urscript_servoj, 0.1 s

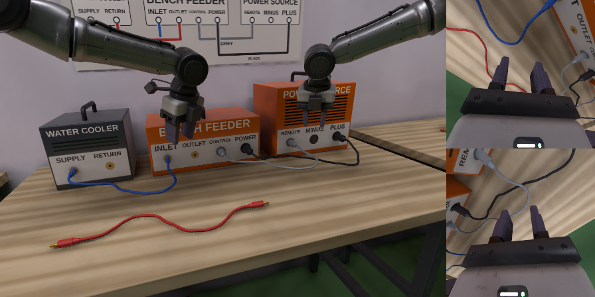R joints -28 36 -42 112 -14 -69 96, 138 -240 176, 23 -17 -96, -62 -78 0, 35. L joints -6 34 -72 109 -12 -82 115, 140 154 177, 23 18 -96, 61 -79 0, 42. Torso joints 775. Base. Camera -474 202 351, 91 -24 -34, -27 -96 -4
servoj([-0.4816, 0.6199, -0.7341, 1.9543, -0.2360, -1.2019, 1.6753]) # right
rq_move(160) # right
servoj([-0.1055, 0.5933, -1.2626, 1.9103, -0.2040, -1.4299, 2.0060]) # left
rq_move(141) # left
set_torso([0.775])
set_base([0.000, 0.000, 0.0000])

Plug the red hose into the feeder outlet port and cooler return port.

servoj([-0.4820, 0.6210, -0.7335, 1.9546, -0.2365, -1.2027, 1.6756]) # right
rq_move(133) # right
servoj([-0.1054, 0.5921, -1.2628, 1.9101, -0.2038, -1.4290, 2.0060]) # left
set_base([0.000, 0.055, 0.0013])
